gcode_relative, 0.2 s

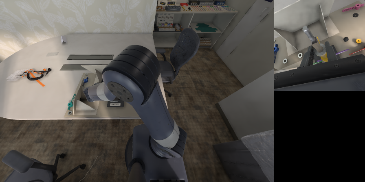R 423 347 251, 75 -12 -65, -15 -99 1, 32. Base. Head 0 56. Camera 11 155 778, 56 0 -83, 0 -100 0

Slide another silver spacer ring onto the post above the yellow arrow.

G91 G1 X-0.5 Y-0.1 Z-5.1 A0.0 B0.0 C0.0 S0.0
